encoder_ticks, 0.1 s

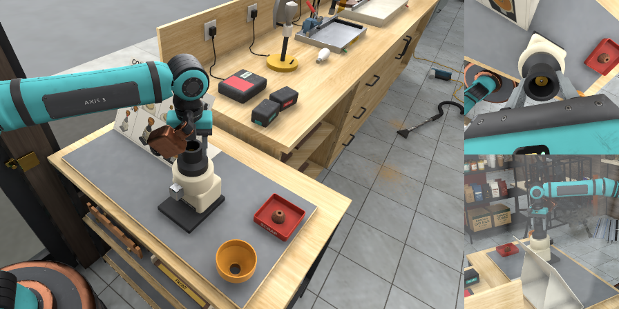R joints 41 6 84 0 90 109, 561 -431 243, 0 0 -100, 50 -87 0, 57. Camera 60 -781 807, 66 30 -69, 45 -89 4
2512,2118,3004,2049,3068,3291,57

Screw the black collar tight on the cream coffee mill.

2513,2118,3005,2049,3068,3334,47
